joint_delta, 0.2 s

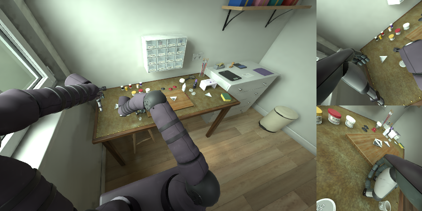R joints -24 63 -2 83 -64 67 135, 689 -66 -1, 1 -3 -100, 34 -94 4, 0, tips 17 31 121, 17 53 121, 7 35 78, -9 32 68, -22 32 61. L joints -23 19 -12 107 -47 28 43, 653 180 233, 0 0 -100, -100 0 0, 114, tips 15 24 137, 21 -109 141, 4 -109 141, -13 -110 136, -28 -111 118. Torso joints 431. Camera 51 -24 728, 67 -22 -71, -31 -95 0

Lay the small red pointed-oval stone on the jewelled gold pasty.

R501537509419562574528502t500498501i499502501m500500503r500500501l500499501
